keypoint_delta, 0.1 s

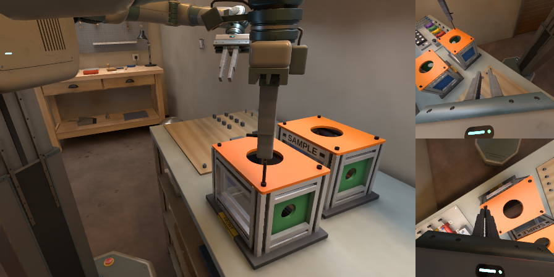R 89 178 351, 0 100 0, 29 0 96, 4. L 56 141 824, -23 71 -67, -95 0 32, 20. Base. Camera 422, -1 41 91, 100 3 0

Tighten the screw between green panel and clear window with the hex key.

R500501502494501507505501491 L500500500 B500500500
